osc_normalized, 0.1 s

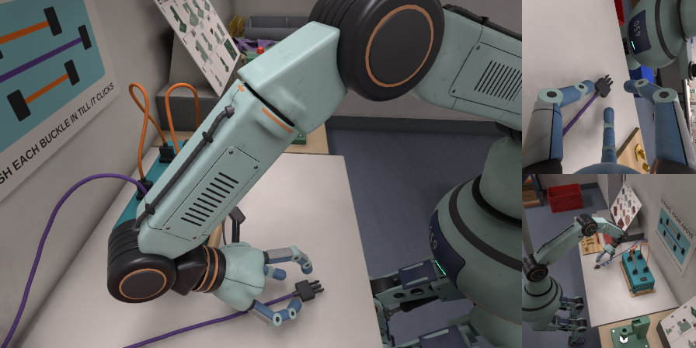R 349 156 44, -74 -33 -59, -62 67 41, 50, tips 0 -33 147, 29 17 146, -29 16 147. Base. Camera 374 465 499, 6 -79 -61, -100 -7 0

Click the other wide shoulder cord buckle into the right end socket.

[-0.027, -0.013, -0.014, 0.000, 0.000, 0.000, 0.30, 0.000, 0.000, 0.000, 0.000, 0.000, 0.000, 0.000, 0.000, 0.000, 0.000, 0.000, 0.000]
